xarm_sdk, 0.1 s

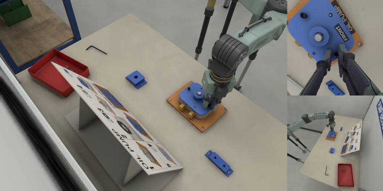R 736 370 75, 0 0 -100, -82 57 0, 13. Base. Camera 1191 578 766, -36 -45 -82, -78 63 -1
arm.set_servo_cartesian([736.3, 370.1, 74.7, 179.9, 0.1, -125.0])
arm.set_gripper_position(92)
base.move(0.0, 0.0, 0.0)

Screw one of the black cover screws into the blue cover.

arm.set_servo_cartesian([736.2, 371.1, 74.7, 179.9, 0.1, -96.5])
